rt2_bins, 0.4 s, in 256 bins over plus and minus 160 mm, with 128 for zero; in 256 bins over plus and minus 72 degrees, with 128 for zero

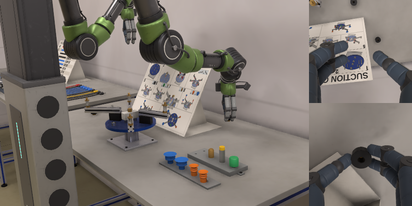R 581 -104 62, 1 0 -100, -50 -86 0, 20, tips 0 -19 145, 12 18 147, -12 17 146. L 426 351 348, 0 0 -100, 26 97 0, 36, tips 0 27 145, 12 -26 147, -12 -26 147. Base. Camera -432 -1128 490, 53 81 -25, 83 -56 -5

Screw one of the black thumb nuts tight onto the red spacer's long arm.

0 128 128 217 128 128 128 245 128 128 128 128 128 128 128 128 128 128 128 128 128 128 128 181 128 128 128 128 128 128 128 128 128 128 128 128
